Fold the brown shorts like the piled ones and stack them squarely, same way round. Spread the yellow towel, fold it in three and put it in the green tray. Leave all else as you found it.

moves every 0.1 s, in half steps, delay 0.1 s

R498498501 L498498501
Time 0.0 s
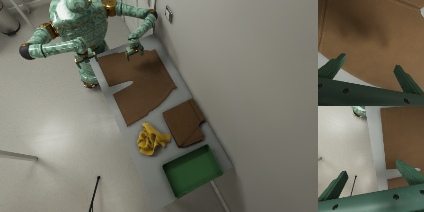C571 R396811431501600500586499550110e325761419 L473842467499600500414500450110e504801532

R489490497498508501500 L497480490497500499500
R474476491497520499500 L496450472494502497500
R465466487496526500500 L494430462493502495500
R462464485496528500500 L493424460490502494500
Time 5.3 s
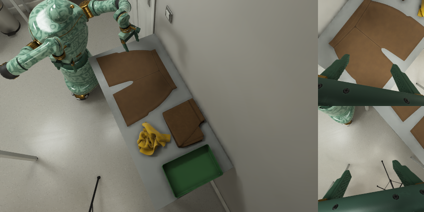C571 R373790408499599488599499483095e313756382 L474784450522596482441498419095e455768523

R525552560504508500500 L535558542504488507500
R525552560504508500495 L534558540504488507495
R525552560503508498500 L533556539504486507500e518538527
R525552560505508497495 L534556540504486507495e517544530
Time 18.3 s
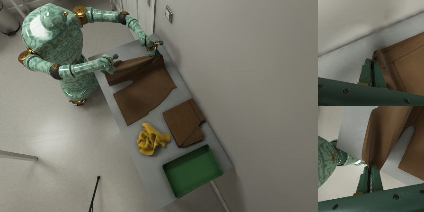C571 R429809419485594531586528457004e367772392 L520833467546588508486516402005e453799521

R503498521 L509496511501502497500 B504484506
R505498520500502500500 L511498512502502499500 B504484506
R506498519 L510498513500502500500 B504484506
R505498520500502500500 L507496512500504500500 B503484506
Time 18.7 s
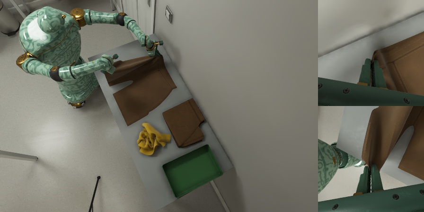C571 R429809419485594531586528456004e368772389 L520833466546588508486516402005e450800518

R504498519 L509498511 B503485506
R503498517500504500500 L509498511 B503486506
R505500518 L509498511499502498500 B503486506
R504500516 L509498511 B503486505
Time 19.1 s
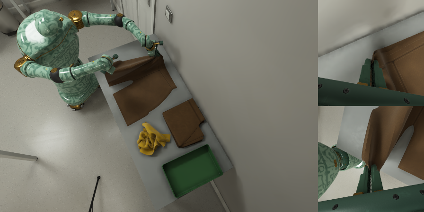C571 R428809419485594531585528456004e368773387 L519833466546588508486516402005e446800516

R502498515500502500500 L508496509500502500500 B503488504
R502498512 L507498508502502499500 B503489504
R503498514 L505498509 B502490504
R502498512500502500500 L504498507 B502491504
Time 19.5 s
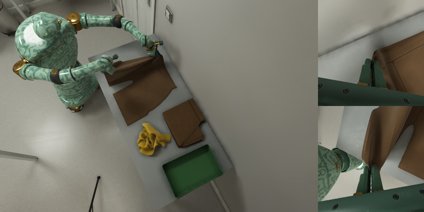C571 R429809419484594531585528457004e368773385 L519833466547588508486516402005e444800514

R500496512 L504496507500502500500 B502492503
R499498507 L503498505 B501493503
R501498506 L503500505 B501494502
R499498507 B501496502
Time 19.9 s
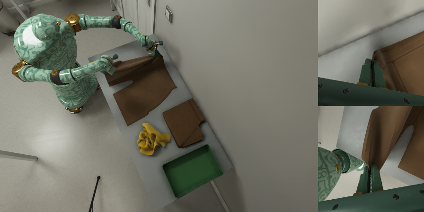C571 R428809419484594531586528457004e368773384 L519833466546588508486516402005e443800512

L501498502 B501497501
hold
R500498504 L502496503
R502498508500502500500 L502498508 B500499501
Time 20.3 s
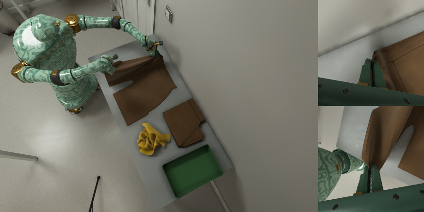C571 R428809418484594531586528457004e369773384 L519833466546588508486516402005e442800511

R499498507 L501498506500502500500 B501498502
R495498503 L498498501 B503497503
R495498503 L497498499 B503496503
R493500504500502500500 B504495504
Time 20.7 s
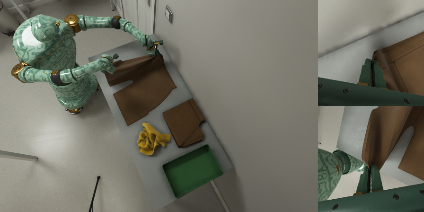C571 R429809419485594531586528457004e369773383 L520833467546588508486516402005e442800512

R492498507 L496498500500502500500 B505494506
R492498507500502500500 B505494506
R492498509500502500500 L497498499502504499500 B506493506
R489498509500504500500 L496496500 B507492508
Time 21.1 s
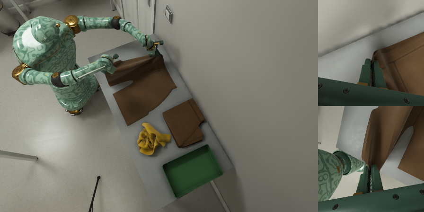C571 R429809419485594530586528457004e371773379 L520833467546588508486516402005e442800511

R491500508 L496498500499502498500 B507491509
R492498509501504502500 L496500500500504500500 B507490509
R488498511500504500500 L496498500500504500500 B508489509
R488498511502504499500 L495496498500504500500 B509489510
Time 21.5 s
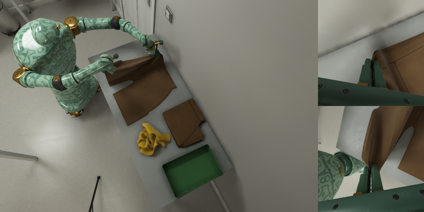C571 R429809420484594530585528456004e373773373 L520833467546588508486516402005e441800511

R488498511502504499500e499508487 L495498498500504500500 B510488510
R489498513500504500500e500506491 L496500500500504500500 B510488511
R486498512500504500500e501504493 L495498498500504500500 B510488511
R486498515500504500500 L496496500500504500500 B510487511
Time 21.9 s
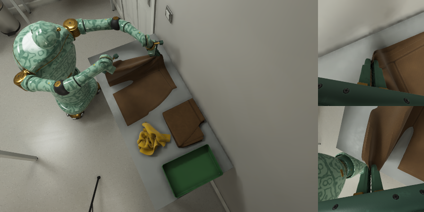C571 R429809419485594531586528457004e377774366 L520833467546588508486516402005e440801510

R486498512501504502500 L496498500502504499500 B510487512
R486498512501504502500 L495498498501504497500 B510487512
R487498514500504500500 L496498500499504498500 B510486512
R487498514500504500500 L495496498500506500500 B510487512
